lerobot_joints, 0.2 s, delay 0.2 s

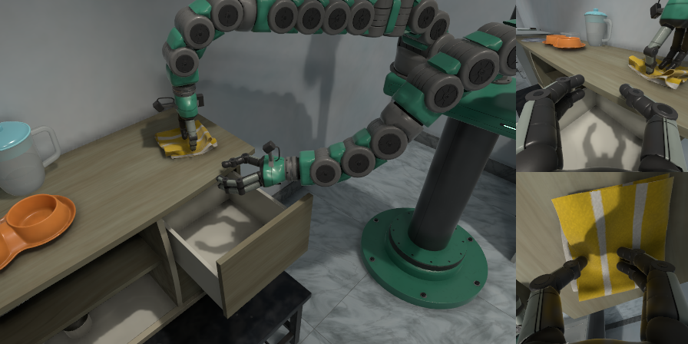R joints 19 28 1 -1 -1 33 94, 799 -509 819, 2 -2 -100, -44 -90 1, 42, tips 0 -30 145, 12 29 147, -12 29 146. L joints -8 26 -15 16 161 16 -73, 837 -320 827, 64 -76 -12, -77 -64 -1, 50, tips 0 34 145, 12 -33 146, -12 -33 147. Camera 1279 233 1407, -55 -55 -64, -70 72 -2
{"right_j1.pos": 19.0, "right_j2.pos": 27.6, "right_j3.pos": 1.5, "right_j4.pos": -0.7, "right_j5.pos": -1.0, "right_j6.pos": 32.8, "right_j7.pos": 94.3, "right_grip.pos": 33, "right_thumb_x.pos": 0.0, "right_thumb_y.pos": -29.6, "right_thumb_z.pos": 145.2, "right_index_x.pos": 11.5, "right_index_y.pos": 29.0, "right_index_z.pos": 146.6, "right_middle_x.pos": -11.5, "right_middle_y.pos": 29.2, "right_middle_z.pos": 146.2, "left_j1.pos": -8.5, "left_j2.pos": 25.8, "left_j3.pos": -14.7, "left_j4.pos": 15.6, "left_j5.pos": 161.5, "left_j6.pos": 15.7, "left_j7.pos": -73.1, "left_grip.pos": 40, "left_thumb_x.pos": 0.0, "left_thumb_y.pos": 34.3, "left_thumb_z.pos": 145.4, "left_index_x.pos": 11.5, "left_index_y.pos": -32.6, "left_index_z.pos": 146.5, "left_middle_x.pos": -11.5, "left_middle_y.pos": -33.1, "left_middle_z.pos": 146.6}

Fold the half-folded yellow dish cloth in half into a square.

{"right_j1.pos": 19.0, "right_j2.pos": 27.6, "right_j3.pos": 1.5, "right_j4.pos": -0.5, "right_j5.pos": -1.1, "right_j6.pos": 32.4, "right_j7.pos": 94.3, "right_grip.pos": 29, "right_thumb_x.pos": 0.0, "right_thumb_y.pos": -25.5, "right_thumb_z.pos": 145.1, "right_index_x.pos": 11.5, "right_index_y.pos": 25.1, "right_index_z.pos": 146.5, "right_middle_x.pos": -11.5, "right_middle_y.pos": 25.3, "right_middle_z.pos": 146.1, "left_j1.pos": -8.5, "left_j2.pos": 25.8, "left_j3.pos": -14.7, "left_j4.pos": 15.6, "left_j5.pos": 161.5, "left_j6.pos": 15.7, "left_j7.pos": -73.1, "left_grip.pos": 40, "left_thumb_x.pos": 0.0, "left_thumb_y.pos": 34.4, "left_thumb_z.pos": 144.9, "left_index_x.pos": 11.5, "left_index_y.pos": -33.3, "left_index_z.pos": 146.2, "left_middle_x.pos": -11.5, "left_middle_y.pos": -33.2, "left_middle_z.pos": 146.6}
